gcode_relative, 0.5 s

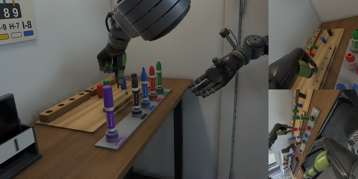R 233 113 842, -6 100 8, 61 10 -79, 96, tips 15 -12 123, 21 106 124, 4 106 125, -13 107 122, -28 104 102. L 451 274 830, 0 0 -100, -97 24 0, 0, tips 16 -35 125, 17 -51 125, 7 -44 67, -10 -41 60, -21 -40 54. Camera -161 775 1045, 70 -65 -30, -70 -71 -6

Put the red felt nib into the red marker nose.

T2 G91 G1 X-10.4 Y-13.5 Z49.4 A-0.2 B-0.1 C8.7 S0.0
